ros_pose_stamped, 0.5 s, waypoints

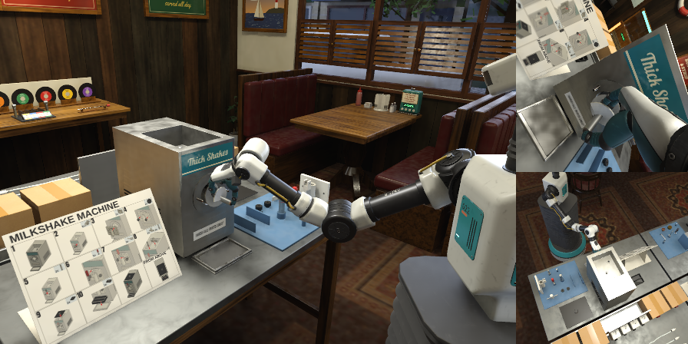R 636 -434 231, -2 -35 -94, 96 -27 8, 47, tips 30 9 124, 22 71 125, 5 72 123, -10 43 56, -22 42 51. Base. Camera 490 688 759, 3 -93 -36, -100 -4 3
pose: {position: {x: 0.6358, y: -0.4336, z: 0.2306}, orientation: {x: 0.789, y: 0.589, z: -0.114, w: 0.136}}
gripper: {position: 0.0474}
thumb: {thumb_x: 0.0296, thumb_y: 0.0088, thumb_z: 0.1240}
index: {index_x: 0.0222, index_y: 0.0708, index_z: 0.1247}
middle: {middle_x: 0.0054, middle_y: 0.0716, middle_z: 0.1230}
ring: {ring_x: -0.0099, ring_y: 0.0431, ring_z: 0.0559}
little: {little_x: -0.0219, little_y: 0.0419, little_z: 0.0508}
base: {forward: 0.0000, left: 0.0000, turn_left: 0.000}

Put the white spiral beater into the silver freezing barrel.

pose: {position: {x: 0.6468, y: -0.4419, z: 0.2318}, orientation: {x: 0.789, y: 0.588, z: -0.114, w: 0.137}}
gripper: {position: 0.0324}
thumb: {thumb_x: 0.0264, thumb_y: 0.0435, thumb_z: 0.1173}
index: {index_x: 0.0221, index_y: 0.0545, index_z: 0.1201}
middle: {middle_x: 0.0053, middle_y: 0.0595, middle_z: 0.1188}
ring: {ring_x: -0.0100, ring_y: 0.0433, ring_z: 0.0558}
little: {little_x: -0.0214, little_y: 0.0415, little_z: 0.0511}
base: {forward: 0.0001, left: -0.0001, turn_left: 0.000}
